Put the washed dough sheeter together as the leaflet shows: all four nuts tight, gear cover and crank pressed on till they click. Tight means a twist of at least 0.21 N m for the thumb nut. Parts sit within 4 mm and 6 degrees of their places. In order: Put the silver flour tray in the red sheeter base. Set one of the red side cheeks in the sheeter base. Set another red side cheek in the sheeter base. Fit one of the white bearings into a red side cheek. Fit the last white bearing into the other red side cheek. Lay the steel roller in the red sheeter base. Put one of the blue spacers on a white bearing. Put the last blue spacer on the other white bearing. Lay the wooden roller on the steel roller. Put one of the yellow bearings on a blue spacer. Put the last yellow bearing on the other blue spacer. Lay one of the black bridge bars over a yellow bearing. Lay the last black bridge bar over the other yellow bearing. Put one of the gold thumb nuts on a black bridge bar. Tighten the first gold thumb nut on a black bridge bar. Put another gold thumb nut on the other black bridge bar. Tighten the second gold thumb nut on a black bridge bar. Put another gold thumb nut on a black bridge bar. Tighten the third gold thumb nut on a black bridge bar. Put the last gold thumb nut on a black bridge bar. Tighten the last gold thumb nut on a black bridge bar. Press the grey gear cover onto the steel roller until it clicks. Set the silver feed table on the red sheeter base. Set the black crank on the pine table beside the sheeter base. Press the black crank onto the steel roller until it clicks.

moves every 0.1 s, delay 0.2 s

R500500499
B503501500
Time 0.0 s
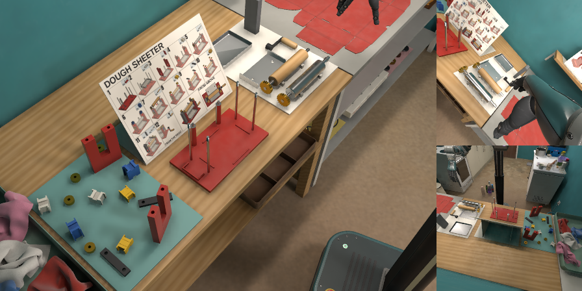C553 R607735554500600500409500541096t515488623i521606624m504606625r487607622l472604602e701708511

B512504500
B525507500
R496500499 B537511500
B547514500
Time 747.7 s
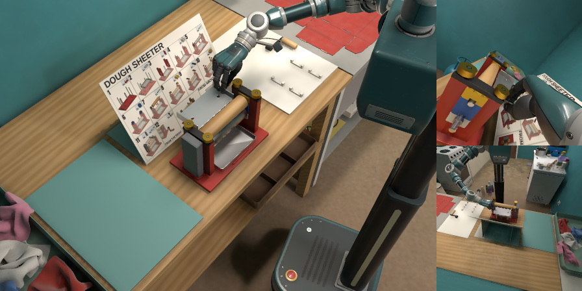C553 R502769507472589464440455434000t514541623i522554625m505555625r490543556l478542551e604718557

Rt504530485
hold
hold
R501500499
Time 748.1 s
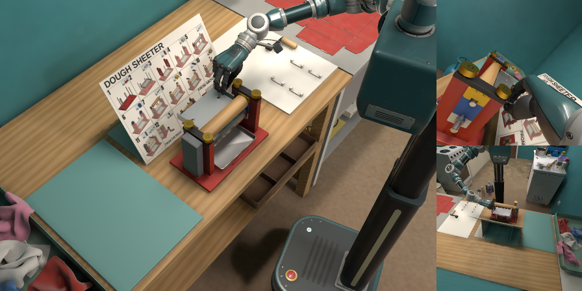C553 R502769507472589464440455434000t514541623i522554625m505554625r490543556l478542551e605719557

R500501499
R500503498
R500503497
R500503498500501501500
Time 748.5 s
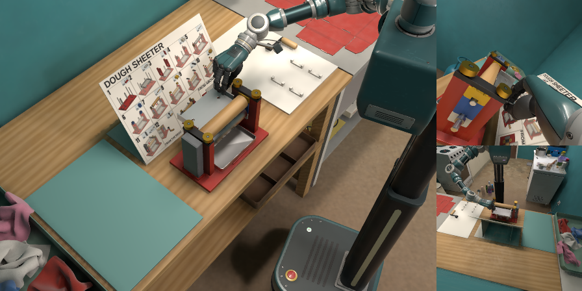C553 R502770507472589464440454434000t514541623i522554625m505554625r490543556l478542551e605719557

R500502498
hold
hold
hold
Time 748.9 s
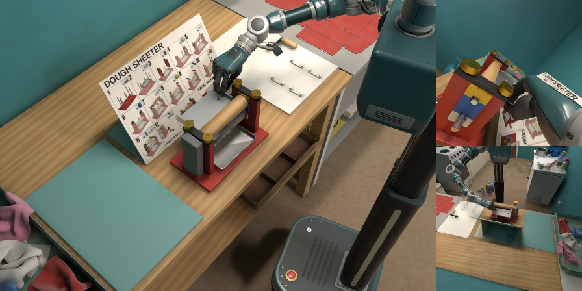C553 R501771507471589464440454434000t514541623i522554625m505554625r490543556l478542551e605720556

hold
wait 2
R501500498
hold
R501501497
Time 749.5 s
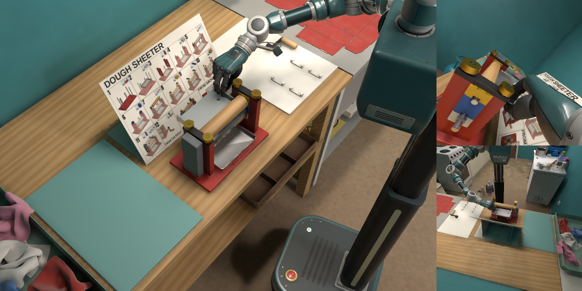C553 R501771507471589464440454434000t514541623i522554625m505554625r490543556l478542551e605720556

R500502498
R501503498
R501502499
R501502499
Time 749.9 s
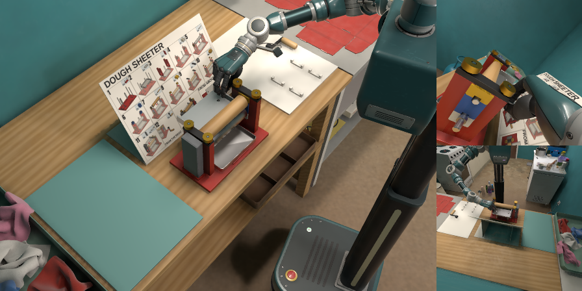C553 R501772506471589464440454434000t514541623i522554625m505555625r490543556l478542551e605720556

R500502499t504528486i496481490
R500502499
R500502498t504527487i496483492
R501503498i495485493
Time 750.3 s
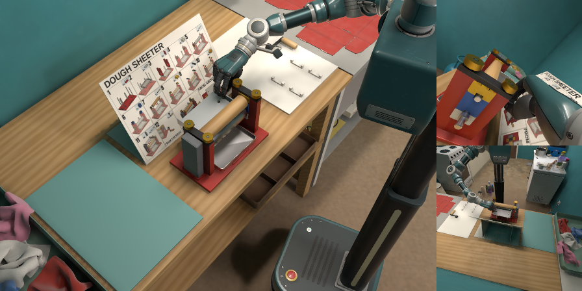C553 R502773507471589464440454434000t514543623i522552625m505553624r490543556l478542550e605721556

R501503498
R501502498
R501503498i495484491
R500499499
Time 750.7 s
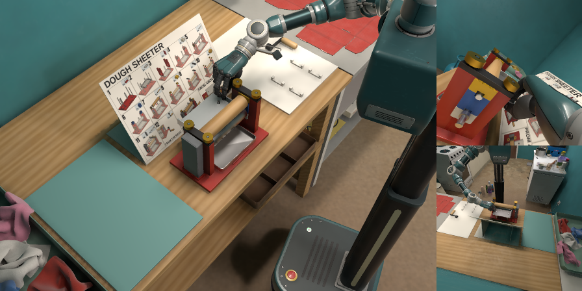C553 R501775507471589464440454434000t514543623i524552625m505553624r490543556l478542550e604722555

Ri495485492
R501499498i493487494
Rt504528486i494485493
Ri496481490
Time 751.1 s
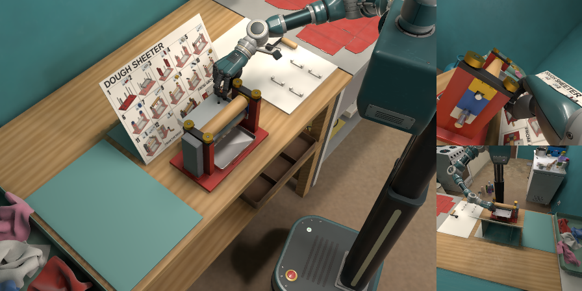C553 R501775507471589464440454435000t514543623i526552625m505553624r490543556l478542550e604722555

hold
R500499499500500500500t504522490i497483492m500484490
Rt501509497i497494498m500494497
Rt499500500i499501500m500501500
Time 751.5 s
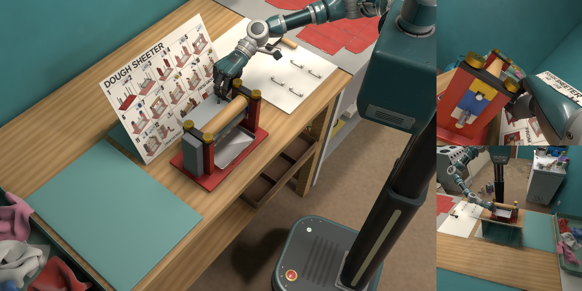C553 R502775506471589464440454434000t514543623i524552625m505553624r490543556l478542550e604722555

R500500498500500500500t500499500i499502500m500501500
Rt500499499m500501499
Rt500498499i499502499m500501499
Rt500495500i500505500m500504500r500500501l500500501
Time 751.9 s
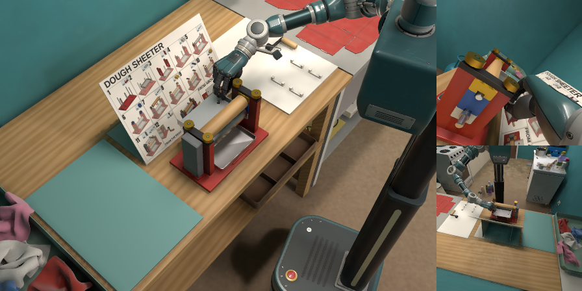C553 R501775506471589464440454434000t513541624i523554625m505555625r490543556l478542550e604722555

Rt501493501m501505500r500498505l500499504
R501499499t502494501r500497506
Ri501502500m501502500r500498507l500499505
Rl500499504
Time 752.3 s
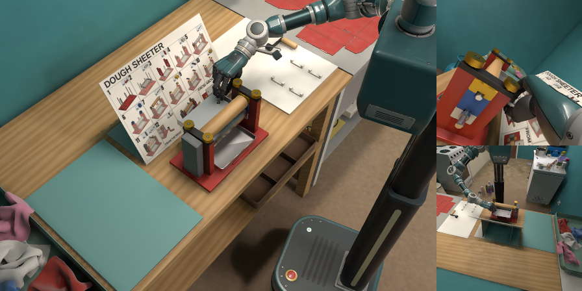C553 R501775506472589464440454434007t513536623i522559625m505559625r490542558l478541552e604722555

Rr500500503l501499504
Rl501499503
Rr500500501
hold
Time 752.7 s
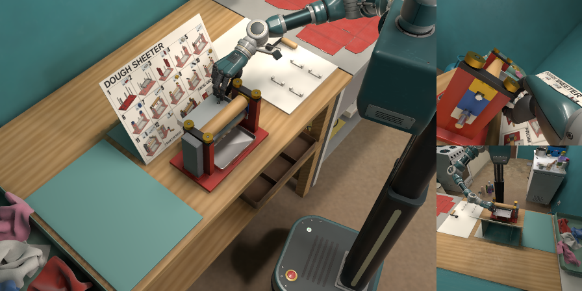C553 R501775506471589464440454434012t515533624i523561625m506561625r490540565l479539558e604722555

hold
R500492499
R500483501t500499500i500501500m500501500
R499472504
R498466508t500497500i500503500m500503500
R499461513
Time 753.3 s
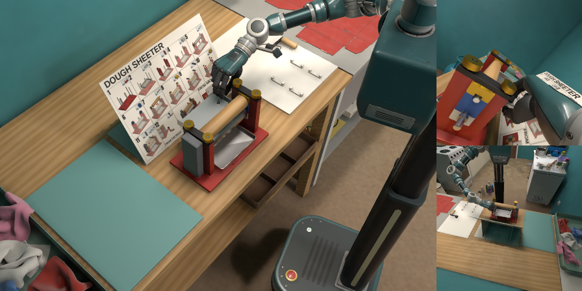C553 R501772507471589464440454434013t515533624i523561625m506561625r490540566l479539559e605721556

R501462517500501499500t500497500i500503500m500503500e504479511
R505470518500505498500e510479511
R507481517500510497500t500497500i500502500m500503500e515480510
R511491514501514495500
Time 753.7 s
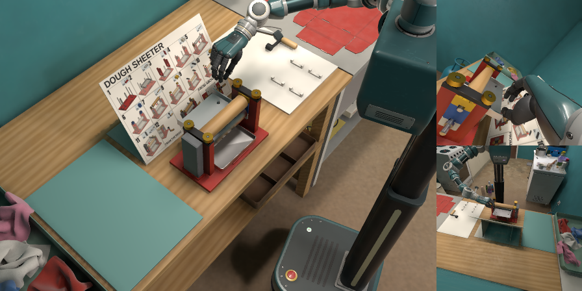C553 R501758512472589464440454435019t515530624i523564625m506564625r490540566l479539559e606713560

R512495514501516494500t500497500i500502500m500502500
R513498514501517494500
R513500515501517494500t501498500i500503500m500502500
R513500515501517494500
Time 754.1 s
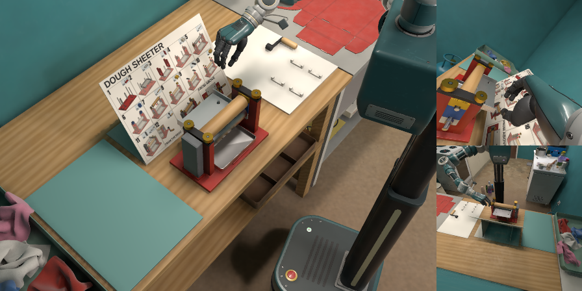C553 R504752519472591470426459446024t514527624i523566625m506567625r490540566l479539559e613705564

R513500515501517494500t500498500i500502500m500503500
R514500515501517494500
R514500515500517494500t500497500i500502500m500502500
R514499515500517494500
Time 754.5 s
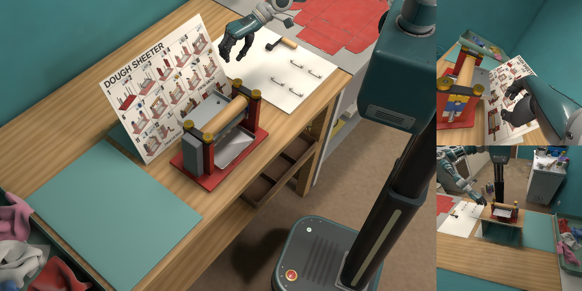C553 R509753526473594478413466465029t515525624i523569625m506569625r490540566l479539559e619697566

R513499514501518494500t500497500i500503500m500502500
R513499515501518494500
R513500514501518494500t500498500i500502500m500502500
R513500515501517494500
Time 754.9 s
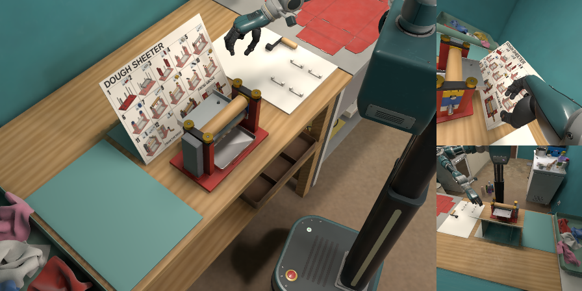C553 R515753533476596485404474486034t515522624i523571625m506571625r490540566l479539559e626693567

R512499515501517494500t500498500i500502500m500502500
R513499516501518494500
R514498516501518494500t500497500i500502500m500503500
R514499515501517494500
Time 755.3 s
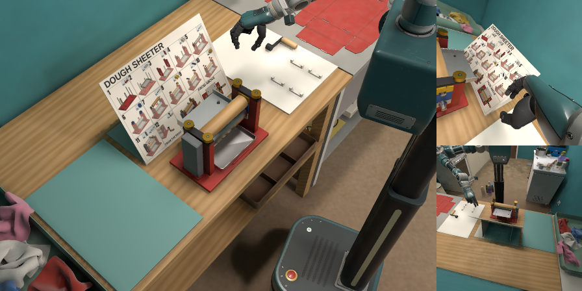C553 R520753540481598491402482510038t515520624i523573625m506573625r490540566l479539559e630692566

R514500515501517494500t500497500i500502500m500502500
R513501515501517494500
R513500516501517494500t500498500i500503500m500502500
R512501516501517493500
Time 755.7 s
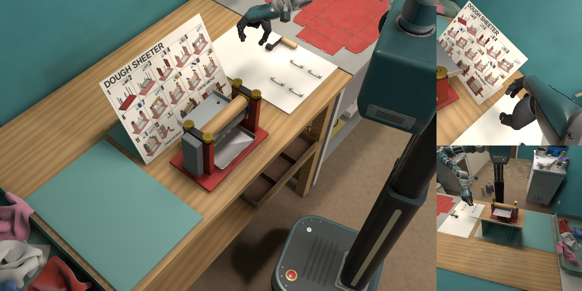C553 R525753548488599496406490533044t515517624i523576625m506576625r490540566l479539559e632691566

R512502515501517493500t500498500i500502500m500503500
R511504515501517494500
R511505515501517496500t501498500i500502500
R510506514500518499500e499499501
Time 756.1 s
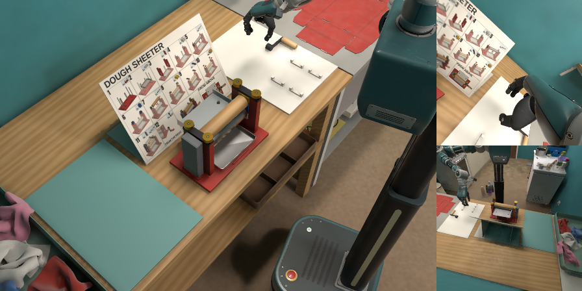C553 R530753555496600499416497555048t514516624i523578625m506579625r490540566l479539559e632691566

R509507513500518501500t500498500i500502500m500501500
R508508513500518502500
R507510513500518502500t500498500i500502500m500502500
R507512512500518503500i500501500
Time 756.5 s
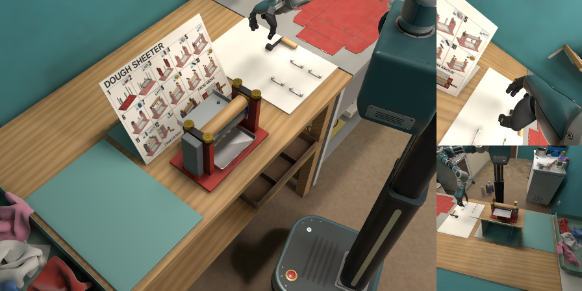C553 R534756561498600499432499573052t515514624i523580625m506580625r490540566l479539559e631691566

R507513512501518503500i500501500m500502500
R507514512501518503500i500501500
R506513512500518503500t500498500i500502500
R506513512500518503500
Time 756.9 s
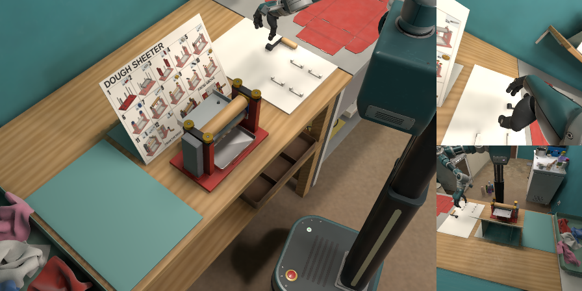C553 R536761567494600500453497588055t515512624i524582625m506582625r490540566l479539559e630694566

R506513511500517502500i500502500m500502500
R506513511500517502500i500501500
R506513511500518503500t500498500i500501500
R506513511500518503500
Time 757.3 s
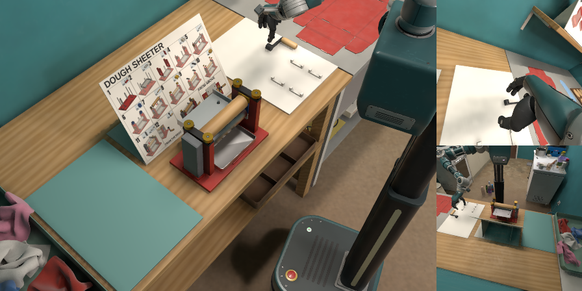C553 R538766572490600502473496596058t515510624i524583625m506583625r490540566l479539559e628697566

R506513512500518503500i500502500m500502500
R506513512500518503500
R507513512501518503500t500498500
R506512511501518502500i500501500
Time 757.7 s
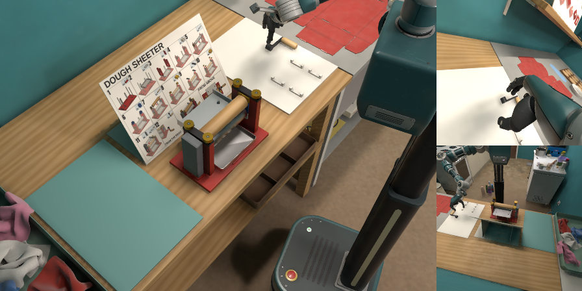C553 R540771577488599504498496600061t515509624i524585625m506585625r490540566l479539559e625701565

R505512512500518502500i500501500m500501500
R504512512500518503500i500501500
R505512511500518503500t500498500i500502500m500502500e491507497
R507511511500518503500e491506497
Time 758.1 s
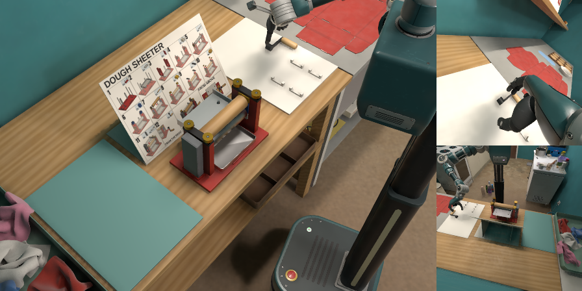C553 R542777583485599508526496596064t515507624i524586625m507586625r490540566l479539559e622706564

R507511512500518503500e492507497
R506511510500517503500i500501500e492509497
R505509508500515502500t500499500m500501500
R504507506500511501500
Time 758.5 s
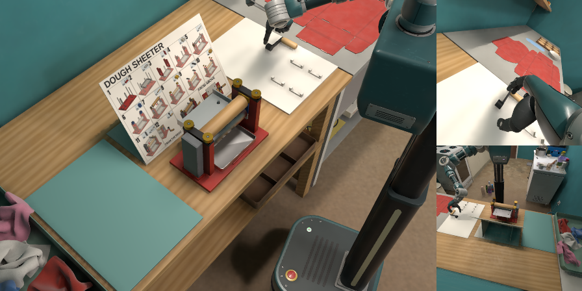C553 R544782589483598511549499587068t515506624i524588625m507588625r490540566l479539559e619709562

R503505505500508501500
R502503502501505501500
hold
R500499498500500500500
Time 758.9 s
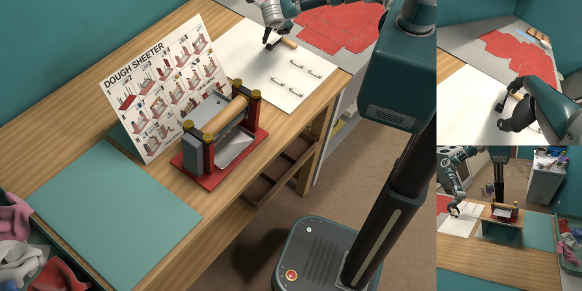C553 R546786593483598514563500577069t515505624i524589625m507589625r490540566l479539559e616711561

hold
hold
Rt500499500i500501500
Rt500495501i498506501m499488498
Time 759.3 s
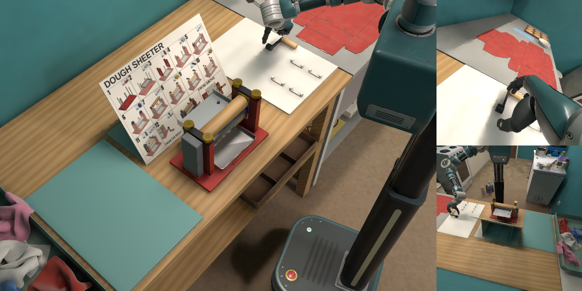C553 R546786593483597514565500576069t515505624i524589625m507589625r490540566l479539559e616712561

Rt500490501i495511500m498469483
Rt500486500i493513499m499458461
Rt501489498i494510498m501471456
Rm501488470
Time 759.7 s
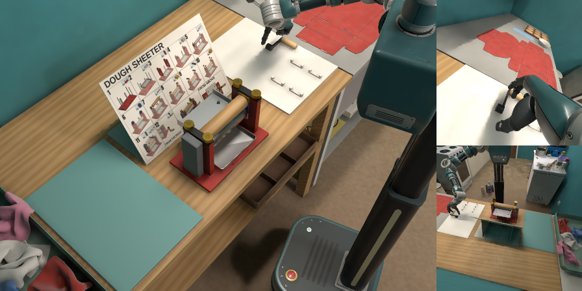C553 R546786593483597514565500576069t515497625i520598626m505564614r490540566l479539559e616712561

Rt500497499
Rm500499496
hold
hold
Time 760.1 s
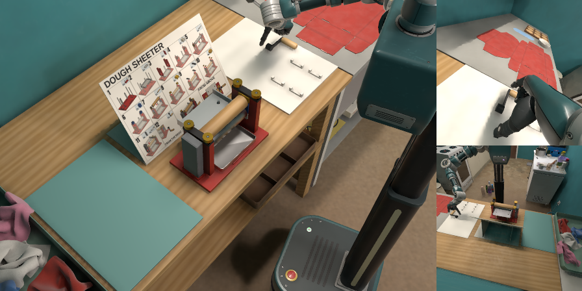C553 R546786593483597514565500576071t515488623i516605624m506544575r490540566l479539559e616712561

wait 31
R501501499t500503501i499497501
R500504500501500501500t500509502
R500506500i500495501
R500507499t500509501i500493501
R500507500t500510500i500489500
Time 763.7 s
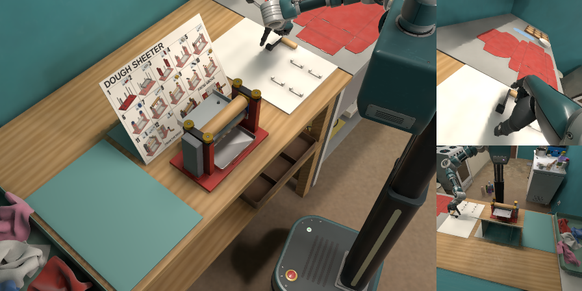C553 R546787593482597515565500576067t515491624i515603625m506543574r490540566l479539559e616712561

R500508501t500503501i500496501
R500509501t501515500i501484501m500500498r500500498l500500499
R499509500t500503500i500497500m501500500r500500501l500500501
R499509499t500506499i500494499r500500501l500500501
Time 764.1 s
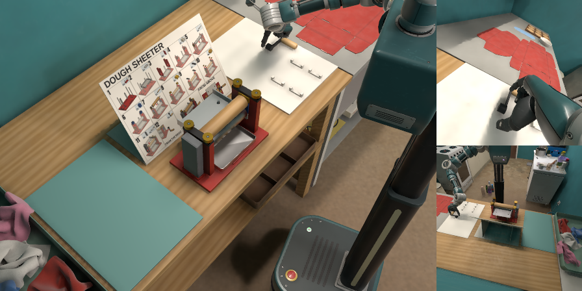C553 R546790594482597515565500576051t515502625i515593626m506544574r490540566l479539559e615714560

R499508499t500506499i500495499m500500501
R499507500t500508499i500491499
R499505500t500509500i500489500
R499503499t500509499i500490499m500500499r500500499l500500499
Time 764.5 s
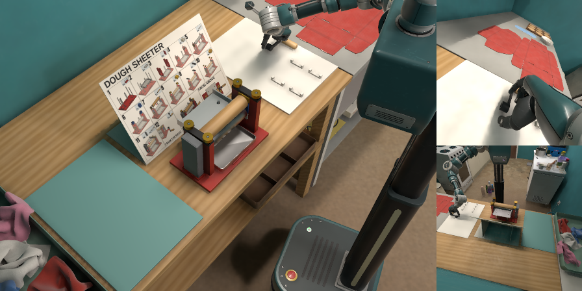C553 R545794594482597515565500576035t515513625i515582626m506543574r490540566l479539560e614716559

R501502499t500499500i500499500m500500501r501500500
Rt500501500i500499500m500500501
Rt500510498i501488498m500500499r500500499l500500499
Rt500501500i500499500m500500499r499500500l500500501
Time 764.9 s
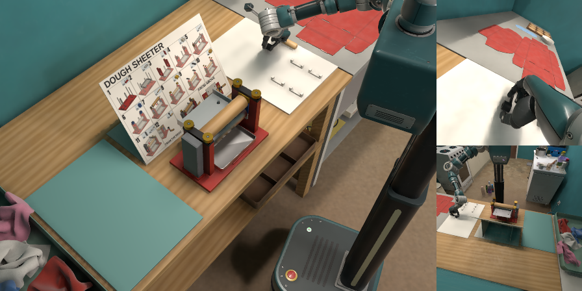C553 R545796594482597515565500576025t515519624i515574625m506543574r490540566l479539559e613717559

R500499499t500499500l500500501
Rm500500501r500500501
hold
hold
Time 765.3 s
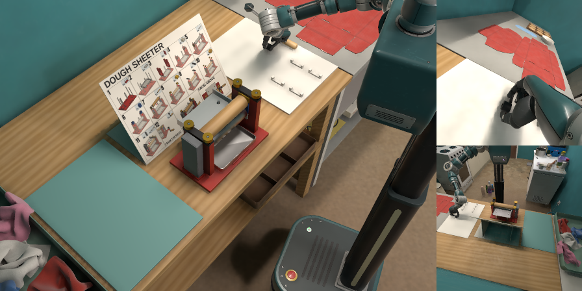C553 R545796594482597515565500576020t515522624i516571625m506543574r490540566l479539560e613717559

R500501499
R500503499
R500506499
R501507498499500500500
R501507498
R500505498
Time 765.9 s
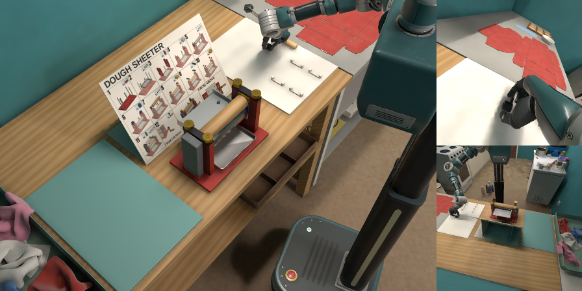C553 R544797595482597515565500576022t515521624i515573625m506543574r490540566l479539560e612718558

hold
hold
hold
R500499499501500499500t500501500i500498500
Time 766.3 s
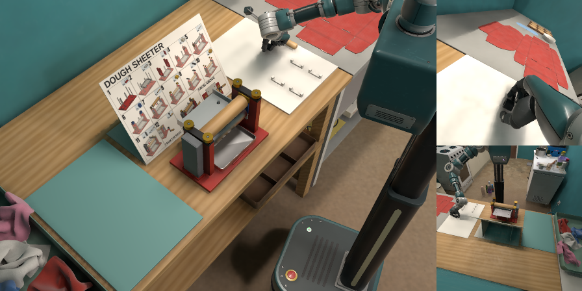C553 R544800594482597514565501576022t515521624i515573625m506543574r490540566l479539560e612719558

Rt500505500i500495500m500500499r500500499l500500499
Rt500501500i500499500m500501500l500500499
Rt500503500i500496500m500501500l500500499
Rt500503500i500496500m500500501l500500501
Rr500500501l500500501
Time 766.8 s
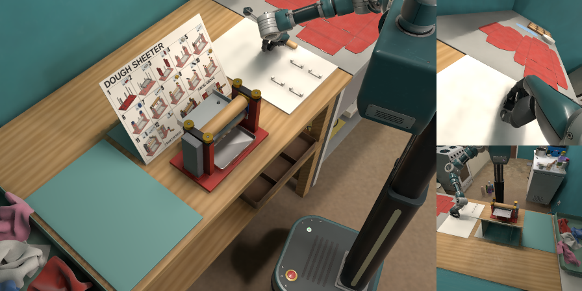C553 R544800594483597515565500576018t515524624i515570625m506543574r490540566l479539559e611719557

Rt500503500i500495500
Rt500503500i500496500
Ri500495500
R500499498t499503501i499500500
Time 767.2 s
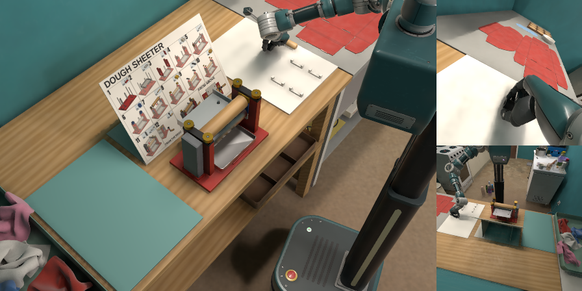C553 R544800594483597515565500576014t515526624i516567625m506544575r490540566l479539560e611719557

Rt500510498i501489497m500500499r500500499l500500499
Rt502524492i504475490m500500497r500500497l500500497
Rt504535484i507463481l501500497
Rt504534484m500500497r500500497
Rt504536483i508462480m500500497r500500497l501501497
